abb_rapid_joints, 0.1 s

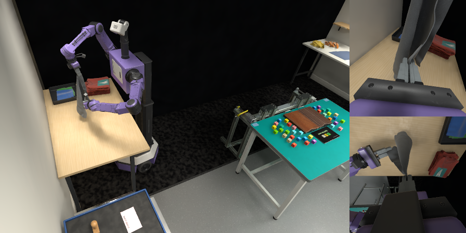R joints 160 -4 32 87 30 -103 59, 426 -36 1226, -21 -2 -98, 11 -99 0, 2. L joints 83 63 75 119 138 26 -84, 442 48 1012, 14 -91 -40, -99 -15 0, 6. Torso joints 810. Base. Camera 761 1651 2219, -47 -60 -65, -83 56 8
T_ROB_R: MoveAbsJ [160.0,-3.8,32.1,86.5,30.1,-102.9,58.6], vmax, fine, tool0;
T_ROB_R: g_MoveTo 1.8;
T_ROB_L: MoveAbsJ [82.6,63.2,75.0,119.2,138.3,26.0,-83.8], vmax, fine, tool0;
T_ROB_L: g_MoveTo 6.3;
Set_torso [810.3];
Set_base [0.0,0.0,0.0];

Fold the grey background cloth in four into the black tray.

T_ROB_R: MoveAbsJ [159.7,-1.3,32.6,88.7,22.7,-98.0,47.3], vmax, fine, tool0;
T_ROB_R: g_MoveTo 0.0;
T_ROB_L: MoveAbsJ [94.0,59.9,69.7,114.1,130.4,35.7,-76.3], vmax, fine, tool0;
T_ROB_L: g_MoveTo 0.0;
